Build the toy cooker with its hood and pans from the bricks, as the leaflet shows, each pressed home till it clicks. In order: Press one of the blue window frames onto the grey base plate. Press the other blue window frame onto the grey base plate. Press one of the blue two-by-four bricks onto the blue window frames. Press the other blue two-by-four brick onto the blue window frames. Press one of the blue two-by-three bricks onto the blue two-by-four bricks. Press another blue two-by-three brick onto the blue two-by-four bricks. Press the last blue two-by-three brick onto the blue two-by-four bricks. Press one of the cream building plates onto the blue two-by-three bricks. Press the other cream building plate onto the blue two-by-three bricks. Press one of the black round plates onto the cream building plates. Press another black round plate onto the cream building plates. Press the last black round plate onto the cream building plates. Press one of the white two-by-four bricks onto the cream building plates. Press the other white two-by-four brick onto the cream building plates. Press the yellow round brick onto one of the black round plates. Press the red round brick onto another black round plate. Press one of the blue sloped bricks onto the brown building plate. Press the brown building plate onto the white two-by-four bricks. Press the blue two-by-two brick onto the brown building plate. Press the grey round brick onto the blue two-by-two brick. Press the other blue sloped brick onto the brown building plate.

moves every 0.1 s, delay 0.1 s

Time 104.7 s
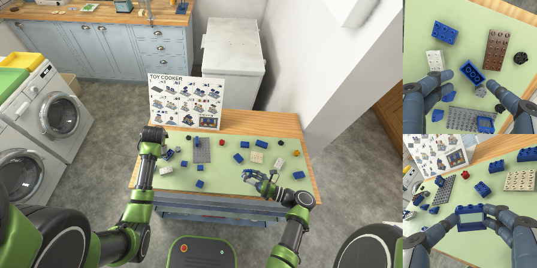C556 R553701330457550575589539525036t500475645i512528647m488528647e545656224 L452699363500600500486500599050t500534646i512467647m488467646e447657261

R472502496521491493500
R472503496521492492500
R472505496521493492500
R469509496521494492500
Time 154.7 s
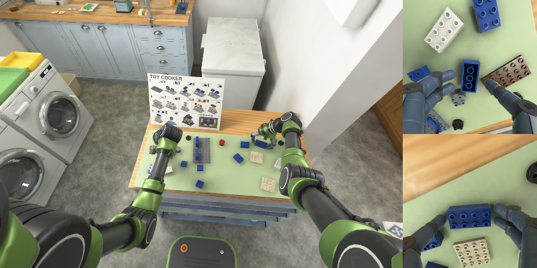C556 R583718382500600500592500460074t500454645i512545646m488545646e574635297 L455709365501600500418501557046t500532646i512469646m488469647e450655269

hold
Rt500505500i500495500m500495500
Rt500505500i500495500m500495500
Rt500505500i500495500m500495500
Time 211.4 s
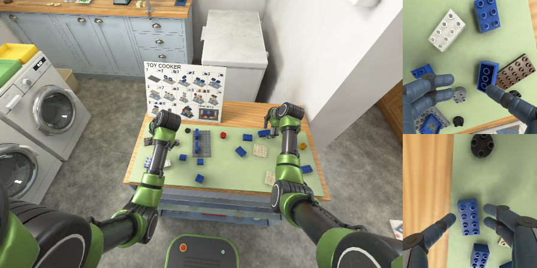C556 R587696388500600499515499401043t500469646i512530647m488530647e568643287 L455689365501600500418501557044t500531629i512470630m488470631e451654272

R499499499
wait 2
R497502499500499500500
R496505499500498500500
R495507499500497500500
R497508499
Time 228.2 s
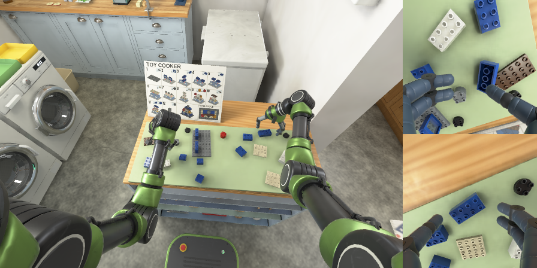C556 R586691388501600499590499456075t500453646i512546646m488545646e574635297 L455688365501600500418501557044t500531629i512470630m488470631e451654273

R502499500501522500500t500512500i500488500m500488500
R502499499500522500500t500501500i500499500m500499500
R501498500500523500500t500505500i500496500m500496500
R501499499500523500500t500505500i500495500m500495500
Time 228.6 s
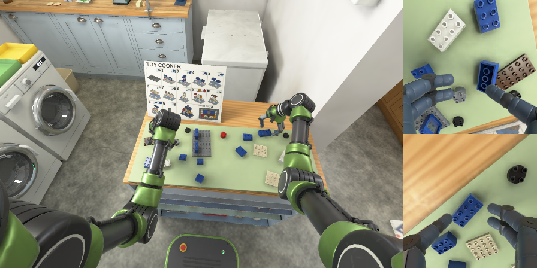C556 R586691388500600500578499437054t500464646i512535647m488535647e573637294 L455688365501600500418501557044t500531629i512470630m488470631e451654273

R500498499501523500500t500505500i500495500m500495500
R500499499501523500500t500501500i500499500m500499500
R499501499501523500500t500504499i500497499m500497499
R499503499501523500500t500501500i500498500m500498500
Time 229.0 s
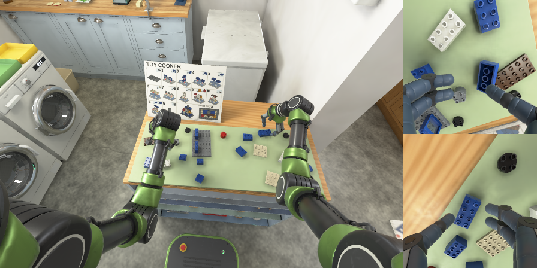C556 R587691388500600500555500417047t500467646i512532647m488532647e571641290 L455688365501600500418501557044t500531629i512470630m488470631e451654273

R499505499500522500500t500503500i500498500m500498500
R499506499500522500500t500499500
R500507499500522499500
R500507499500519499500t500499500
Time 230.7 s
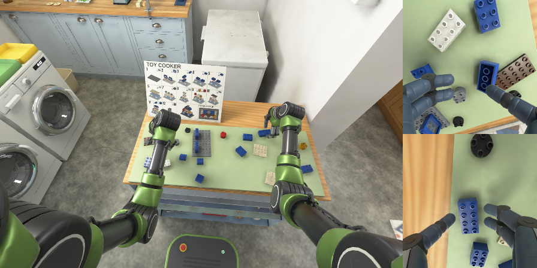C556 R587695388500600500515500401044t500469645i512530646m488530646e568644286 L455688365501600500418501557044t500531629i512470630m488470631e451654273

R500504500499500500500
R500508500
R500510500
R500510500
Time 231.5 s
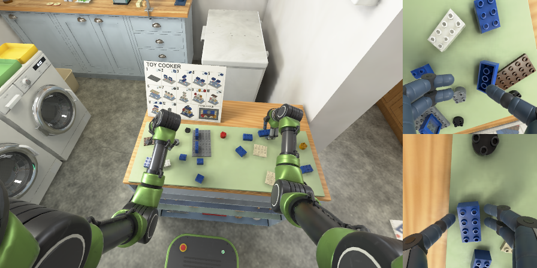C556 R587699388500600499515499401044t500469645i512530646m488530646e568643287 L455688365501600500418501557044t500531629i512470630m488470631e451654273

hold
Rt500504500i500496500m500496500
Rt500505500
Ri500496500m500496500
Rt500505500i500496500m500496500
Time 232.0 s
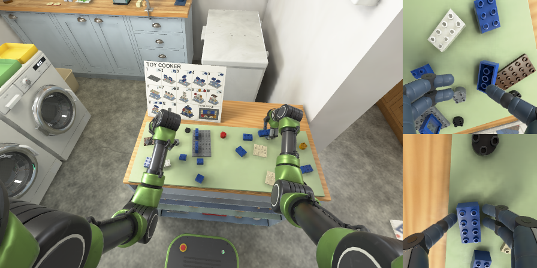C556 R587699388500600499515499401036t500473645i512526646m488526646e568643287 L455688365501600500418501557044t500531629i512470630m488470631e451654273

Rt500505500i500496500m500496500
Ri500496500m500496500
Rt500505500i500496500m500496500
R499499499500501500500t500505500i500496500m500496500
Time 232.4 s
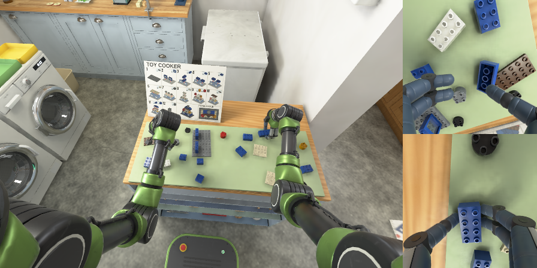C556 R587699388500600499515499401029t500477645i512523646m488523646e568643287 L455688365501600500418501557044t500531629i512470630m488470631e451654273

Rt500505500i500495500m500495500
Rt500505500i500495500m500495500
Rt500506500i500494500m500494500
Rt500501500i500494500m500494500
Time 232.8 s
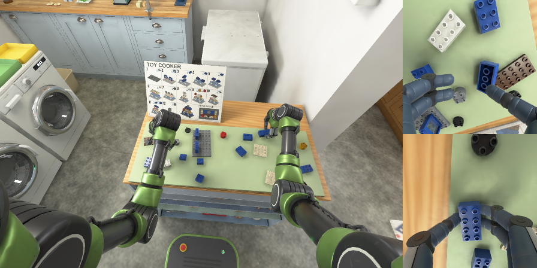C556 R587698389500600499514499401024t500480646i512521647m488521647e568643288 L455688365501600500418501557044t500531629i512470630m488470631e451654273

R500503499t500503499i500498499m500498499
Rt500507497i500495498m500495498
Rt500511496i500493497m500493497
Rt500510497i500492498m500492498
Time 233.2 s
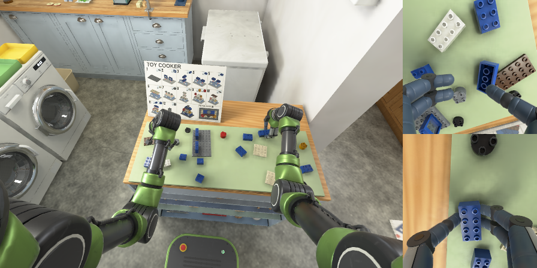C556 R587699389500600499514499401023t500480646i512521647m488520647e568643288 L455688365501600500418501557044t500531629i512470630m488470631e451654273

R500499499
R499497500
R500494500
R500493501
R500494500
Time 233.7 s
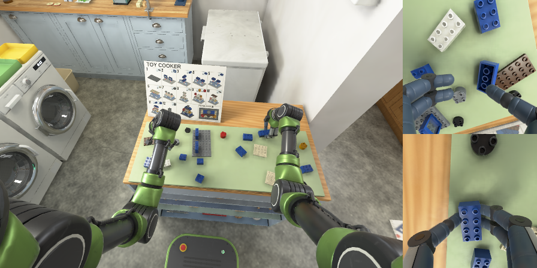C556 R587698388500600499514499401021t500482646i512520647m488519647e568643287 L455688365501600500418501557044t500531629i512470630m488470631e451654273

hold
hold
hold
hold
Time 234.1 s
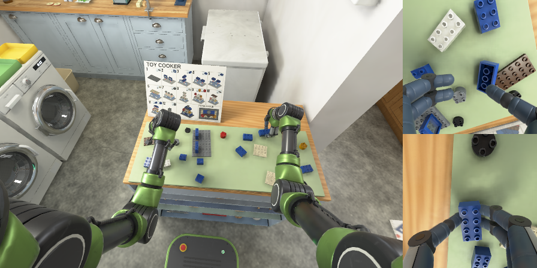C556 R587697388500600499514499401021t500482646i512520647m488519647e568643287 L455688365501600500418501557044t500531629i512470630m488470631e451654273

R499491499
R499482498
R500472492500501500500
R502468485500502500500
R506469474499504500500
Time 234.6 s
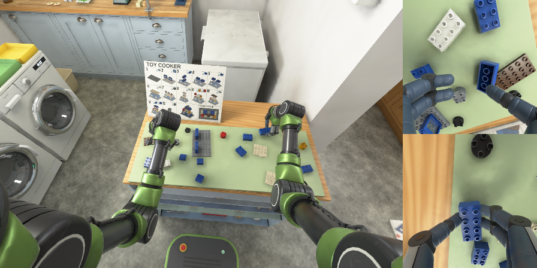C556 R587691387500600499514499401021t500482646i512520647m488519647e568644286 L455688364501600500418501557044t500531629i512470630m488470631e451654272

R510475465499506500500
R512481459498508501500
R513487457498508501500
R511492462499507501500
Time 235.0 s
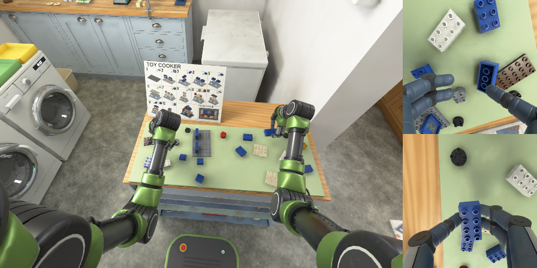C556 R590683376499600499507499400021t500482646i512520647m488519647e567648278 L455688365501600500418501557044t500531629i512470630m488470631e451654273

R509497470499505500500
R505499481
R502499491499502500500
hold
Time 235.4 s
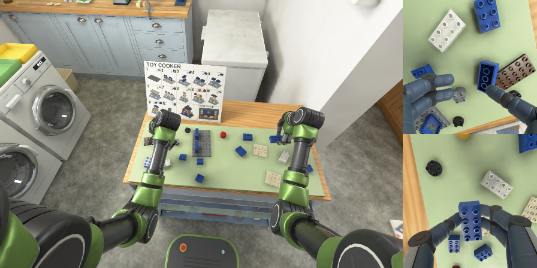C556 R593682368499600498501498400021t500482646i512520647m488519647e567651273 L455688365501600500418501557044t500531629i512470630m488470631e451654273

hold
hold
B500503500
B500510500
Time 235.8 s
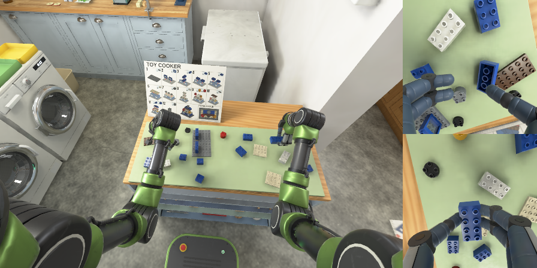C556 R593682367499600497500497400021t500482646i512520647m488519647e567651272 L455688365501600500418501557044t500531629i512470630m488470631e451654273

B500520500
B500531500
B500542500
B500550499
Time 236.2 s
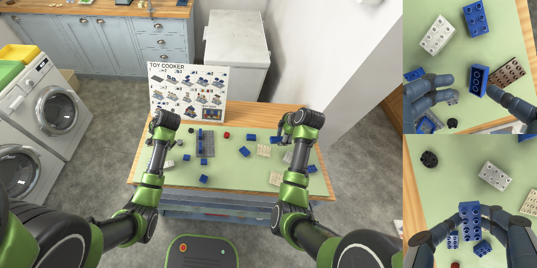C556 R591682367498600497500497400021t500482646i512520647m488519647e564651273 L454687365500600500418500557044t500531629i512470630m488470631e448654273

B500556499
B500561499
B500565499
B500567499
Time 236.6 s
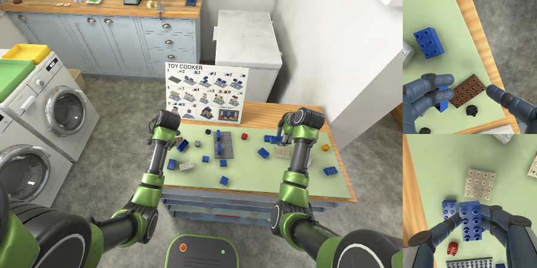C556 R593682367499600497500497400021t500482646i512520647m488519647e563651273 L455688365501600500418501557044t500531629i512470630m488470631e447654273

B500566500
B500564500
B500560500
B500555499
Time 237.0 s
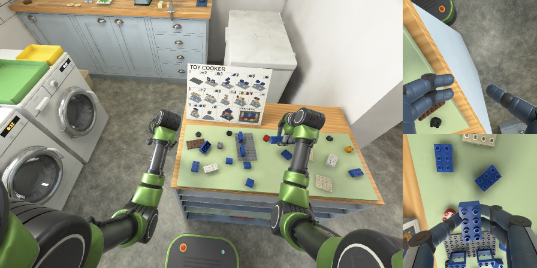C556 R593682367499600497500497400021t500482646i512520647m488519647e565651272 L455688365501600500418501557044t500531629i512470630m488470631e449654273

B500547499
B500538499
B500528500
B500518500
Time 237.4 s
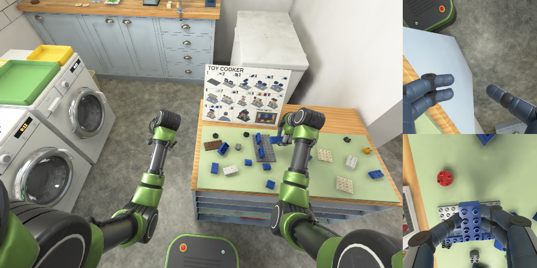C556 R594682367499600497500497400021t500482646i512520647m488519647e567651272 L456688365501600500418501557044t500531629i512470630m488470631e451654273

B500508500
hold
hold
hold
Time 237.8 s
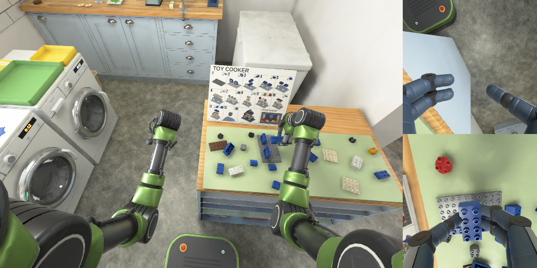C556 R593682367499600497500497400021t500482646i512520647m488519647e567651272 L455688365501600500418501557044t500531629i512470630m488470631e451654273

hold
hold
R498503499
R499508499
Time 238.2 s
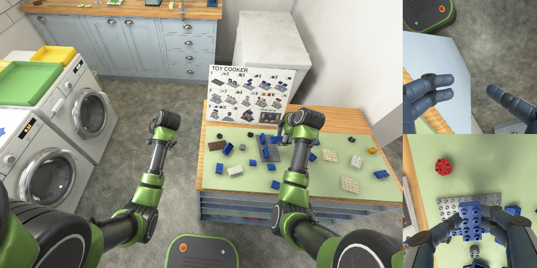C556 R593682367499600497500497400021t500482646i512520647m488519647e567651272 L455688365501600500418501557044t500531629i512470630m488470631e451654273

R499516499
R498521500500499500500
R497524500
R497523500
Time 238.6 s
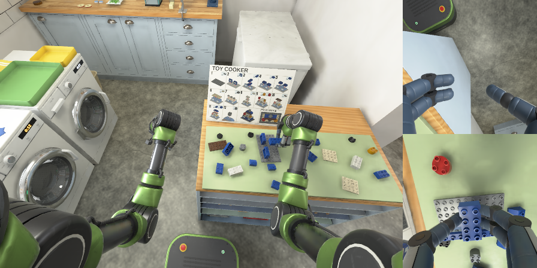C556 R592687367499600497501497400021t500482646i512520647m488519647e566651271 L455688365501600500418501557044t500531629i512470630m488470631e451654273

R498519499
R499515499
hold
hold
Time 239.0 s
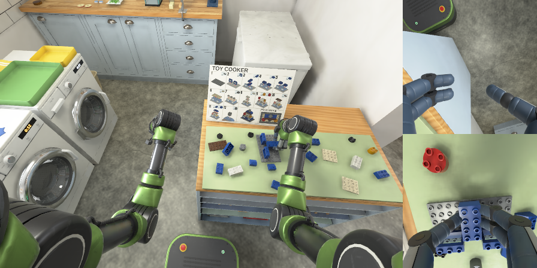C556 R592694367499600497501497400021t500482646i512520647m488519647e566652270 L455688365501600500418501557044t500531629i512470630m488470631e451654273

hold
hold
R498500499499499500500
R497501498
hold
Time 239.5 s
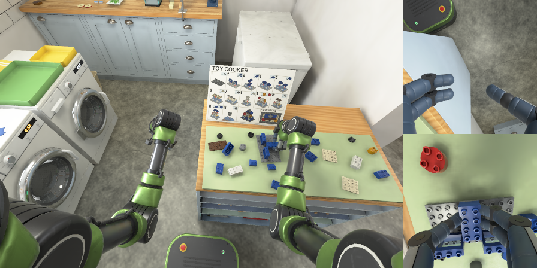C556 R592695367499600497501497400021t500482646i512520647m488519647e566652270 L455688365501600500418501557044t500531629i512470630m488470631e451654273

hold
hold
R499499499500500501500
R498499499
hold
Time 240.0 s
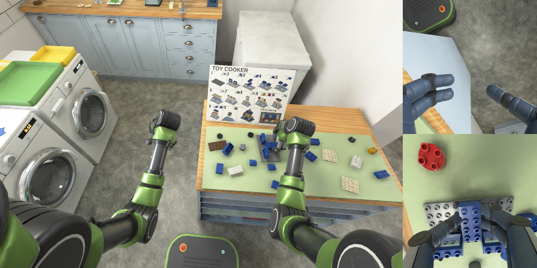C556 R591695367498600496502496400021t500482646i512520647m488519647e566652270 L455688365501600500418501557044t500531629i512470630m488470631e451654273

R497499499
hold
hold
hold
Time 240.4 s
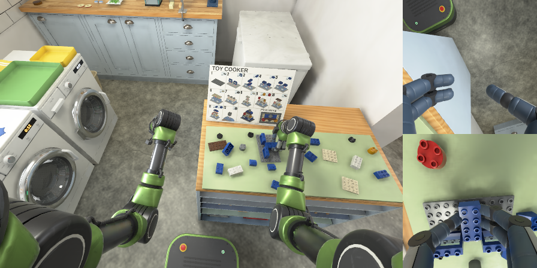C556 R590695367498600496502496400021t500482646i512520647m488519647e566652270 L455688365501600500418501557044t500531629i512470630m488470631e451654273

hold
hold
R500499500500501500500
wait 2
R499499499
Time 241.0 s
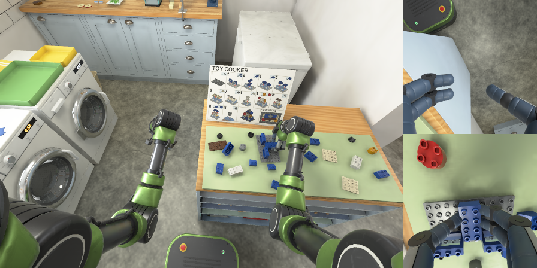C556 R591695367498600496501496400021t500482646i512520647m488519647e566652270 L455688365501600500418501557044t500531629i512470630m488470631e451654273

R498499499
R496499499
R495499499
hold
hold
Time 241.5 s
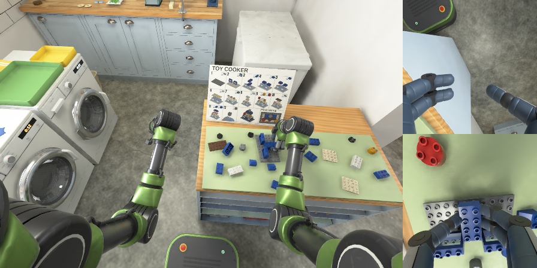C556 R589695367498600496501496400021t500482646i512520647m488519647e565652270 L455688365501600500418501557044t500531629i512470630m488470631e451654273

R499499499
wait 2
R500499498501503500500
R500499497501505500500
R500499496
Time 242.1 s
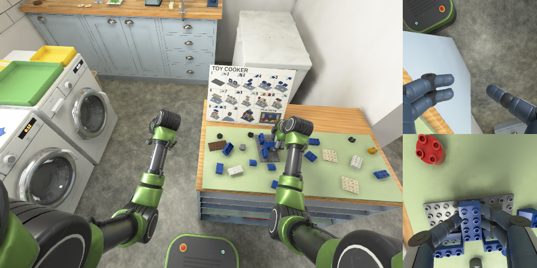C556 R589695367498600496500496400021t500482646i512520647m488519647e565652270 L455688365501600500418501557044t500531629i512470630m488470631e451654273

R500499496
R500499497
hold
R498500499
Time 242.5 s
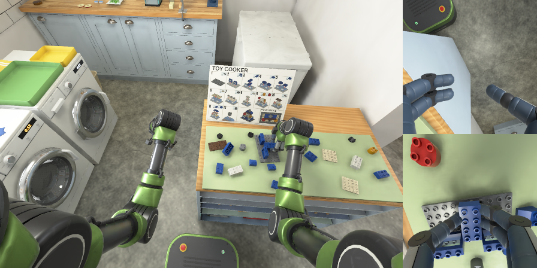C556 R589695366498600497497497400021t500482646i512520647m488519647e565652268 L455688365501600500418501557044t500531629i512470630m488470631e451654273

R497500499500499500500
R496500500
R497499500500498500500
hold
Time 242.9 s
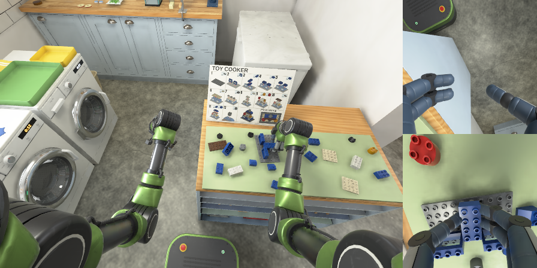C556 R589695366498600497497497400021t500482646i512520647m488519647e565652268 L455688365501600500418501557044t500531629i512470630m488470631e451654273

hold
R499499499
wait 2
R498499500500498499500
R496499501500496499500
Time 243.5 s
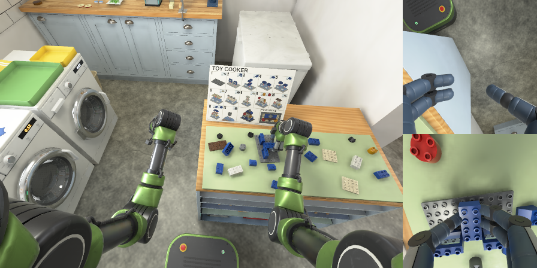C556 R588695366498600497499497400021t500482646i512520647m488519647e565652269 L455688365501600500418501557044t500531629i512470630m488470631e451654273

R494499501500495499500
R493500500500496500500
R494500499
R495500499
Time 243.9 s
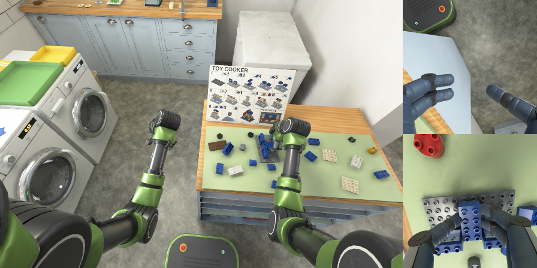C556 R587695367499600496503496400021t500482646i512520647m488519647e564652269 L455688365501600500418501557044t500531629i512470630m488470631e451654273

R497499499
R498499499
hold
hold
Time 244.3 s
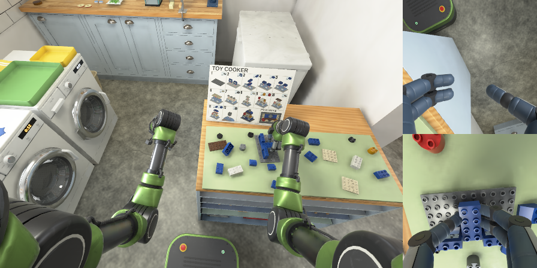C556 R586695367499600496504496400021t500482646i512520647m488519647e564652269 L455688365501600500418501557044t500531629i512470630m488470631e451654273

hold
R500501499
R500502499
R500504499
R500504499
R500504499
